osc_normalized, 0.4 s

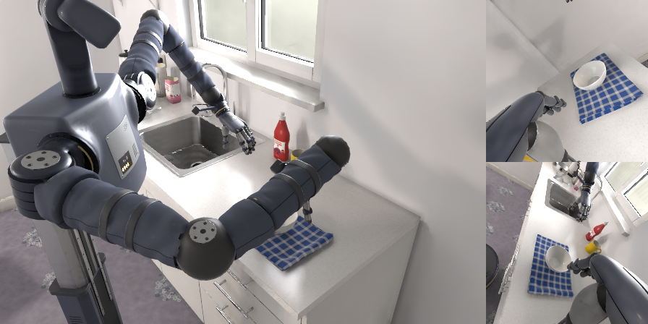R 539 -6 1222, 0 0 -100, -34 94 0, 96, tips 15 -13 123, 21 105 125, 4 106 126, -13 107 122, -28 104 102. L 319 475 1096, 12 -8 -99, -81 57 -14, 96, tips 15 12 123, 21 -106 124, 4 -106 126, -13 -107 122, -28 -104 102. Camera 498 -744 1789, -11 85 -52, 99 11 -3

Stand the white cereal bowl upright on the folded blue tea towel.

done
